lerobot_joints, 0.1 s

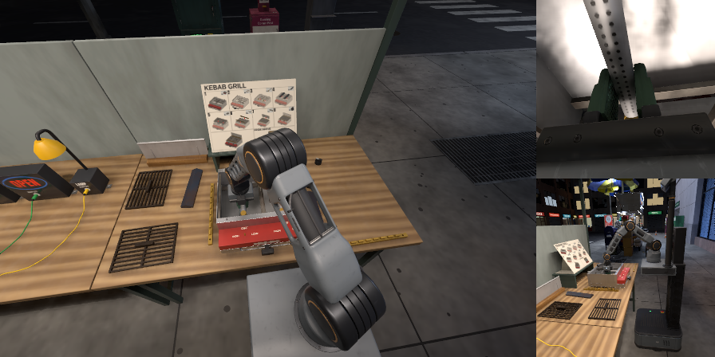R joints -25 47 99 0 35 -155, 490 196 87, 0 0 -100, 0 -100 0, 21. Torso joints 579. Base. Head -8 50. Camera 16 156 802, 64 -9 -77, -14 -99 0
{"j1.pos": -24.5, "j2.pos": 46.6, "j3.pos": 98.7, "j4.pos": 0.0, "j5.pos": 34.7, "j6.pos": -155.2, "grip.pos": 23, "t1.pos": 578.9, "forward.pos": 0.0, "left.pos": 0.0, "turn_left.pos": 0.0, "pan.pos": -8.2, "tilt.pos": 50.0}

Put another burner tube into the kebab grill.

{"j1.pos": -24.4, "j2.pos": 46.9, "j3.pos": 98.9, "j4.pos": -0.1, "j5.pos": 34.3, "j6.pos": -155.2, "grip.pos": 0, "t1.pos": 579.0, "forward.pos": -0.1, "left.pos": 0.0, "turn_left.pos": 0.0, "pan.pos": -8.1, "tilt.pos": 50.0}
